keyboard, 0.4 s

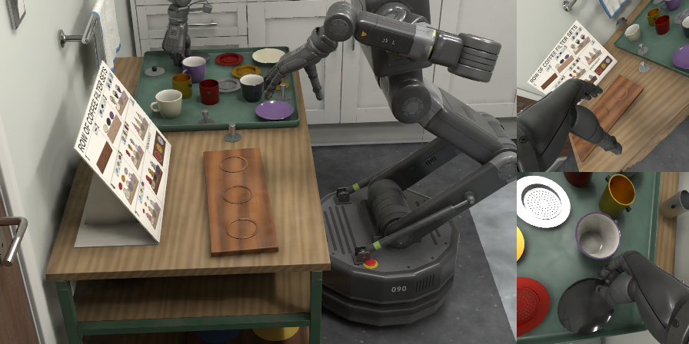R -253 1067 2248, 19 89 41, -37 45 -81, 0, tips 15 42 124, 24 54 125, 5 55 124, -10 40 60, -21 40 54. L 66 857 1615, 0 100 0, 97 0 -25, 96, tips 15 12 123, 21 -106 124, 4 -106 125, -13 -107 122, -28 -104 102. Base. Camera 1099, -1 56 83, 100 2 0

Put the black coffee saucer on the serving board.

R> d1 r33 i12 e1 l6 ring 0 1 -2 little 0 1 -1
